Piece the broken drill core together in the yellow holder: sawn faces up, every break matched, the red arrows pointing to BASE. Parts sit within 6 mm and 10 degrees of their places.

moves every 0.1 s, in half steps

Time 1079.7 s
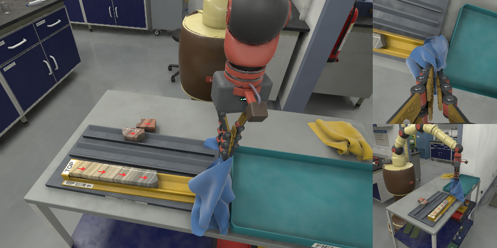C542 R525593335500600500599500514003e533479431

R498456512
R500472510
R499486504
hold
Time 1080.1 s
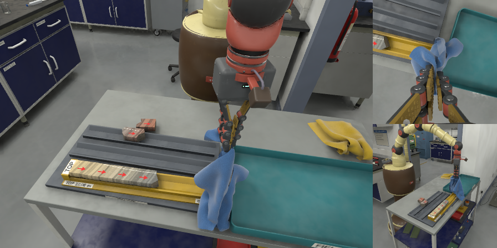C542 R525588336500600500599500514003e533476433

hold
hold
hold
R496494505
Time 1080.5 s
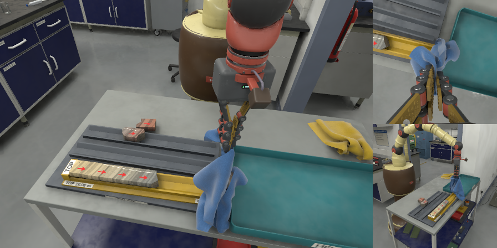C542 R525589336500600500599500514003e533476433

R495494503
hold
hold
hold
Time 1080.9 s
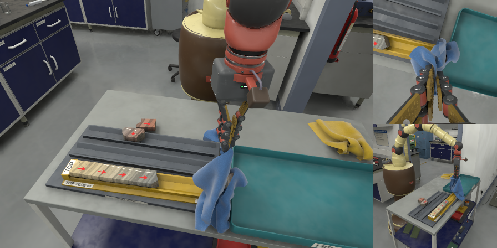C542 R525588336500600500599500514003e533476433

hold
hold
R497496503
hold
